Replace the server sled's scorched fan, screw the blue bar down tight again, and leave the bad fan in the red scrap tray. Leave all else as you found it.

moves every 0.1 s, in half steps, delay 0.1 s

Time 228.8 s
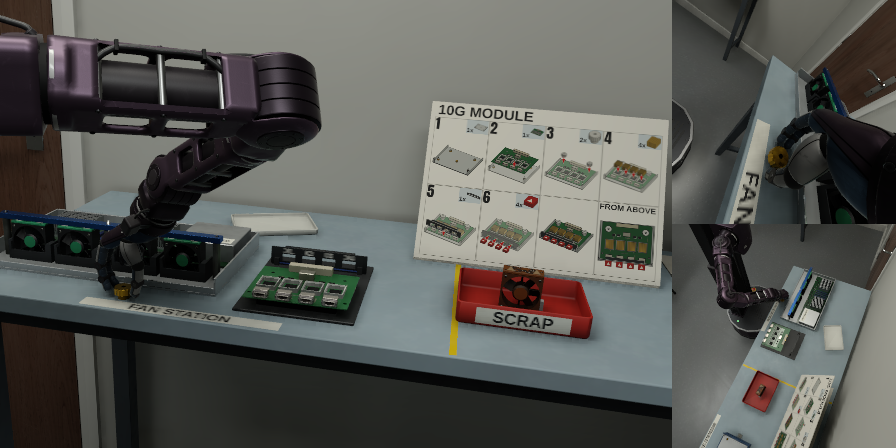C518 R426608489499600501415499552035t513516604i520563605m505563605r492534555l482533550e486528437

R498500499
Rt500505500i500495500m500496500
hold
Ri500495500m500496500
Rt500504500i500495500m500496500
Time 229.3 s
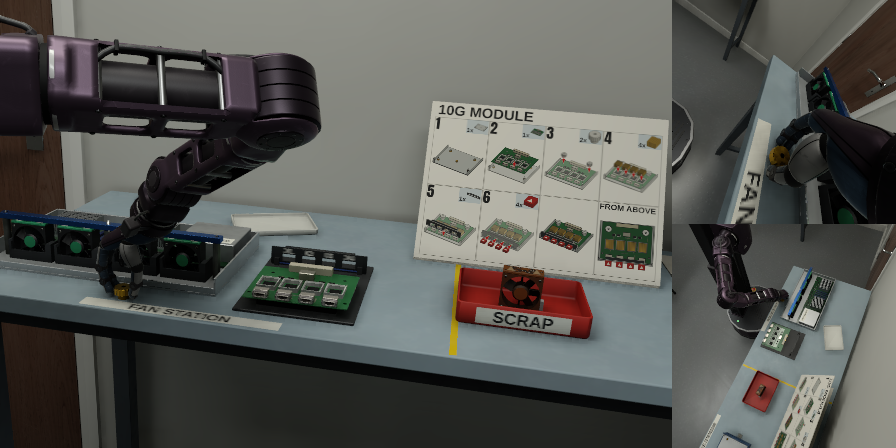C518 R426608489500600501415499552028t513519604i520559605m505560605r492534555l482533550e486529437

Rt500504500i500495500m500496500
Ri500495500m500498500
Rt500499500m500501500
Rt500507498i499497499m500497499
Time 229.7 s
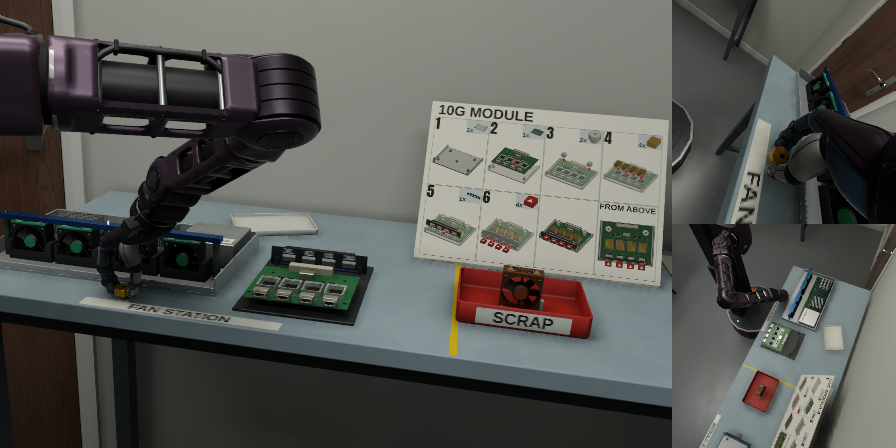C518 R426608489500600501415499552023t513521605i520555606m505558605r492534555l482533550e486529437

Rt501513496i499495498m500494498r500500498l501500498
Rt501511498i499496499m500495499
Rt501511497i499495498m500495498r500500497
R498496499m500494498l501500498
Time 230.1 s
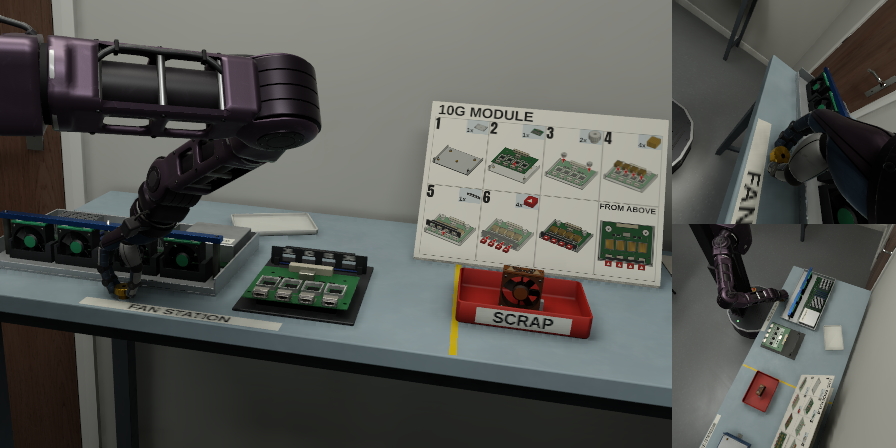C518 R426608489500600501415499552020t513523604i520554605m505557605r492534554l482533548e486529437

R497486501t500512497i499494498m500493498r500500498
R497474503500496500500r500500498l500500498
R493458506500486500500r500500498l500500498
R491442511500474500500
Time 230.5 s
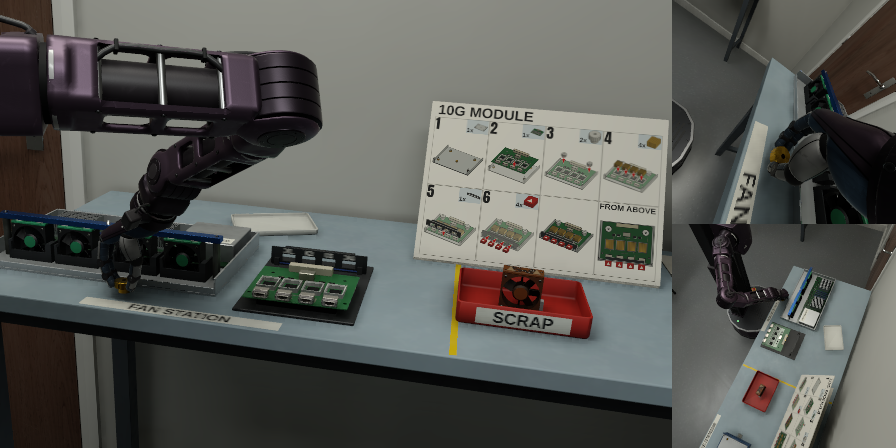C518 R426605489499600501414499550020t513523604i520554605m506557605r492534551l483533546e486528436

R488424519500460500500r500500498l500500498
R485408526500446500500t500513497r500500498l500501498
R479414539500434500500t501514496i499493498m499492497
R470432555500426500500t501516495i499492498m499491497r500501499
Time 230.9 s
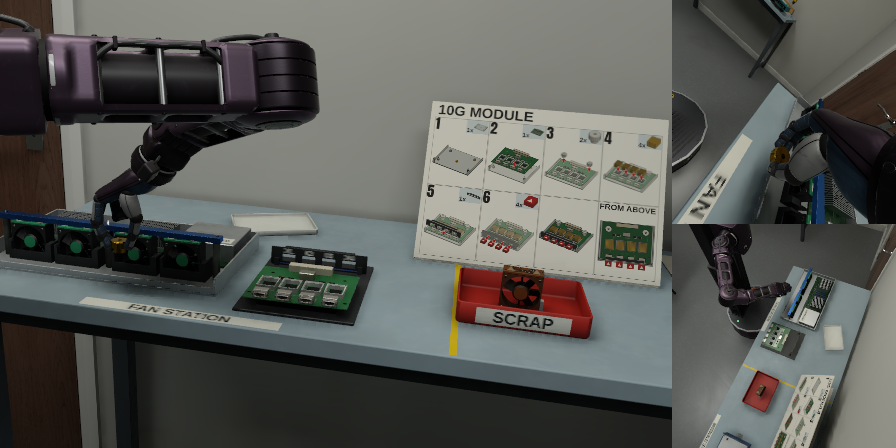C518 R424589493499600501402499522020t513523604i520554605m506557605r492534549l482534544e485524439

R463462571500422500500t501517495r500501499l500501499
R457484580500422500500e413502617
R460496574500430500500r499501499
R466498559500444500500
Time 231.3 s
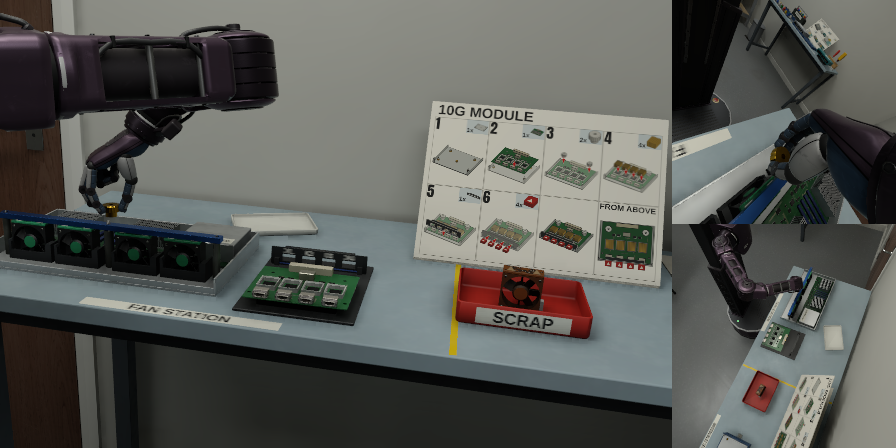C518 R417582507498600500405498468019t513524604i520553605m505557605r492535548l482535543e472523459

R478504541501460498500
R486508527501474498500
R492512514501486498500
R496512505503494499500t500514496i499494498r500501499
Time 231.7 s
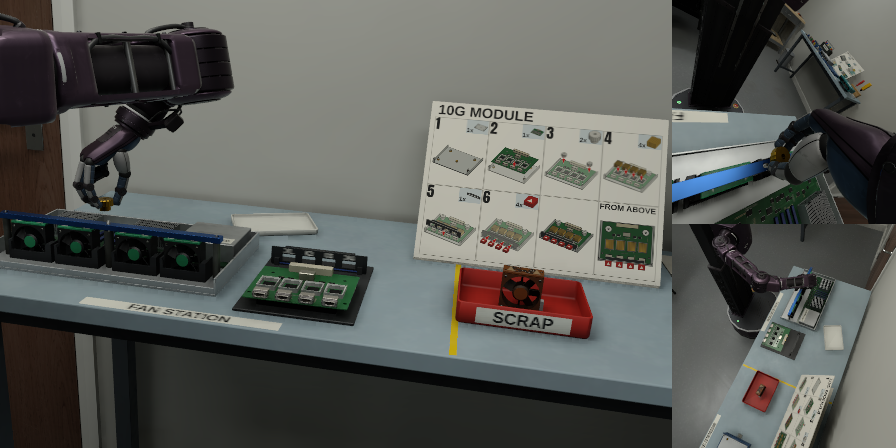C518 R413583515498600499417498445019t513524604i520553605m505557605r491535547l482535542e457524472

R498510499t500511497i500495499m500493497
Re491484505
R498500499501500498500
R498500499
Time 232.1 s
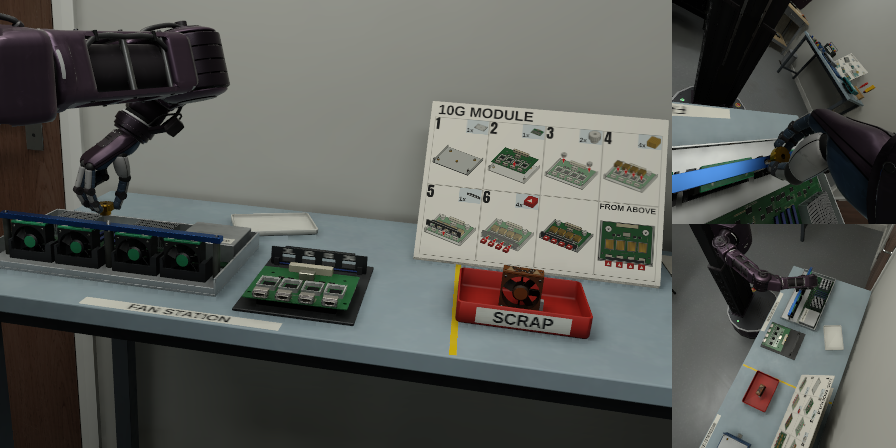C518 R413585515498600500418499443019t513524604i520553605m505557605r491536547l482535542e455524473

hold
hold
hold
R502502496
R502506494
